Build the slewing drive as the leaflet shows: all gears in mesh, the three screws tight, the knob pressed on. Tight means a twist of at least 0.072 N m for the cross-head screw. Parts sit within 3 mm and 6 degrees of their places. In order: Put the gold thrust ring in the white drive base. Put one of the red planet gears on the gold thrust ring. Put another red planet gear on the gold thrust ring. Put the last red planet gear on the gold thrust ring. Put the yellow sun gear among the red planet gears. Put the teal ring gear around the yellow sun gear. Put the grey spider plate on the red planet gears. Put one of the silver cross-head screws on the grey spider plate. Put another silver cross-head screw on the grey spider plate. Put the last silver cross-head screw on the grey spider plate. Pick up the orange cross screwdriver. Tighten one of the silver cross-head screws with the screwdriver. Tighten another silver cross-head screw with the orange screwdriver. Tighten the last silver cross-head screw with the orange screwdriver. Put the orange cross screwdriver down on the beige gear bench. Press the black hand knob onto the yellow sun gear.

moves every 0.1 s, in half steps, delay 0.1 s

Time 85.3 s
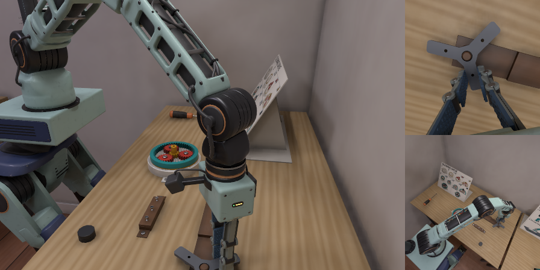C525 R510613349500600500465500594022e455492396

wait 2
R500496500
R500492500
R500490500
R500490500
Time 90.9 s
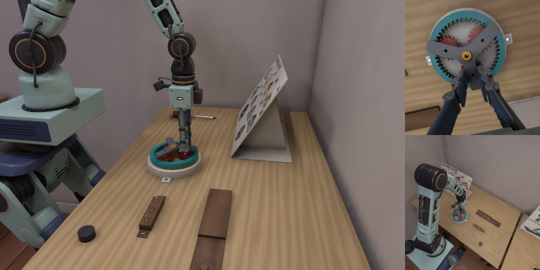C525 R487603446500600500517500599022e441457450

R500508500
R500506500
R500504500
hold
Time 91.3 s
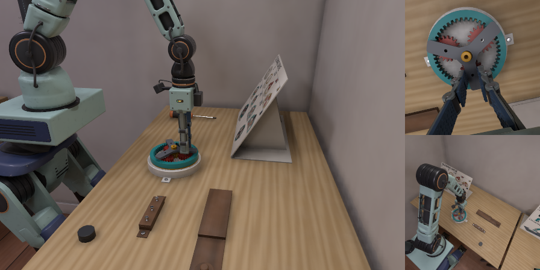C525 R487604446500600500517500599022e442458450

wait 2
R498500498
R498500498500502500500
R500502498
R500504500
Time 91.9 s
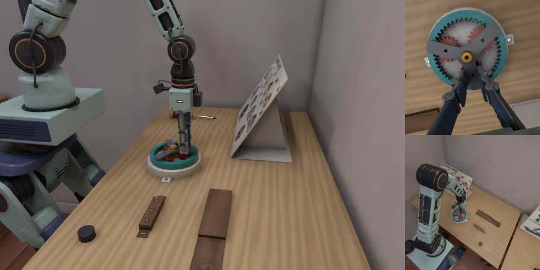C525 R487604445500600500518500598022e442458450

R500504500
hold
R500502500
R500504500
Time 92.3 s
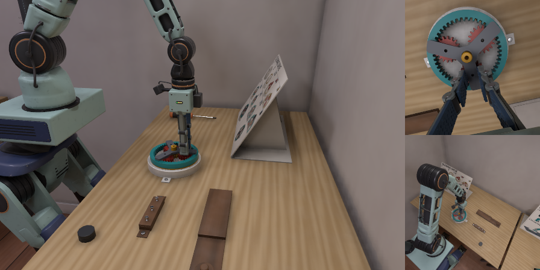C525 R487605445500600500518500598022e443458450

hold
hold
R500502500500500500514
R500502500500500500507
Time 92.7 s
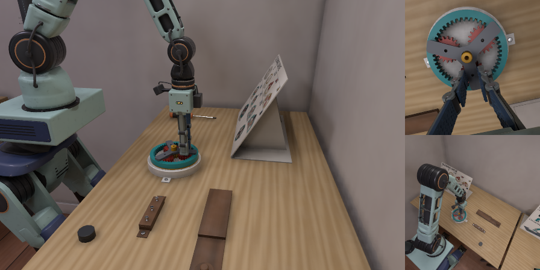C525 R487605445500600500518500598022e443459450

hold
hold
hold
hold
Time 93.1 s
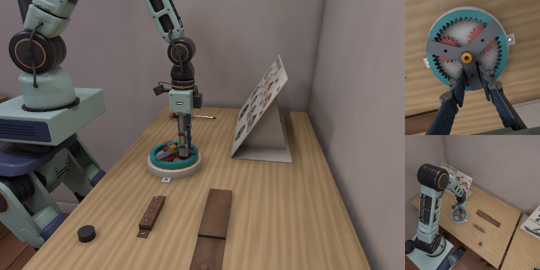C525 R487606445500600500518500598029e443459450

hold
R500494500
R500486500
R498484500
R500482498
R503474491
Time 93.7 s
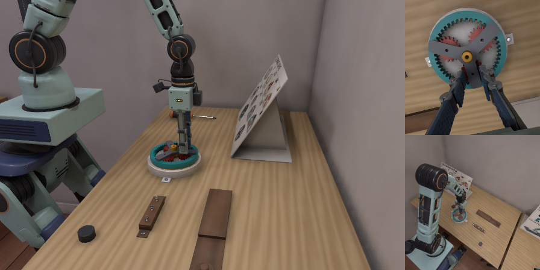C525 R487603445500600500518500598029e441457450

R503468485500496500491
R498478476500486500500
R492492469500474500500
R490500465500466500500
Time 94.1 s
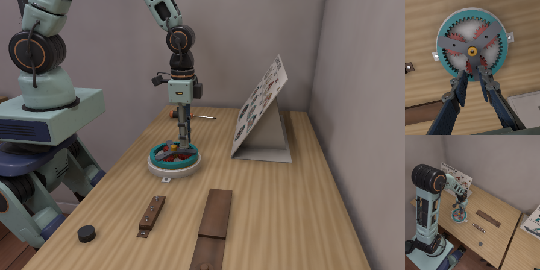C525 R487598442500600500513500599019e437455448

R488500466500466500500
R488500466500466500500
R490502465500466500500
R490502465500466500500
